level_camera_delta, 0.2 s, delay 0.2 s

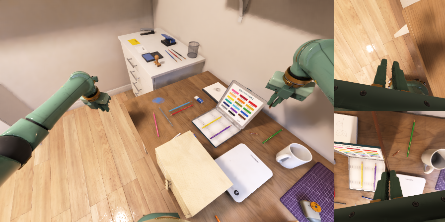R 414 383 364, 11 99 12, 78 0 -63, 6. L -316 524 452, 3 98 20, 99 0 -13, 12. Base. Head 0 50. Camera 626, 0 77 64, 100 0 0

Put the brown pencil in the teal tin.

R404506484499538501495 L500500500 B500500500
